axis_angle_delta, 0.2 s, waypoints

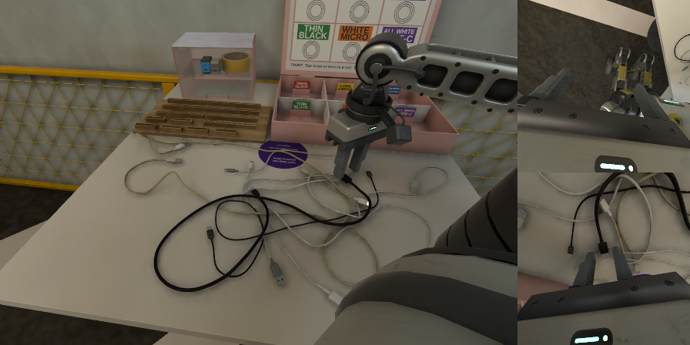R 278 -431 35, 0 0 -100, 22 98 0, 31. L 233 330 412, 0 0 -100, 0 -100 0, 110. Base. Head -40 42. Camera 104 -54 361, 57 -48 -67, -64 -77 0

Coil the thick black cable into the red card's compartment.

right position: -0.7 0.2 -1.2; rotation: 0.00 0.00 -1.00 0.5
base: 0.0 0.0 0.0
